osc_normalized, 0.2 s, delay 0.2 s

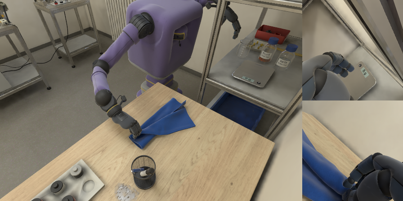R 425 -672 939, 39 -1 -92, 92 -3 39, 0, tips 17 30 106, 26 44 107, 7 44 107. L 469 -47 1176, 0 0 -100, -100 0 0, 83, tips 17 11 104, 26 -92 107, 7 -92 107. Camera 771 -932 1553, -49 52 -70, 74 67 -3

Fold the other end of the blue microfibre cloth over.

[-0.003, 0.001, -0.006, 0.000, 0.000, 0.000, 1.00, 0.000, 0.000, 0.000, 0.000, 0.000, 0.000, 0.000, 0.000, 0.000, 0.000, 0.000, 0.000, 0.000, 0.000, 0.000, -1.00, 0.000, 0.000, 0.000, 0.000, 0.000, 0.000, 0.000, 0.000, 0.000]
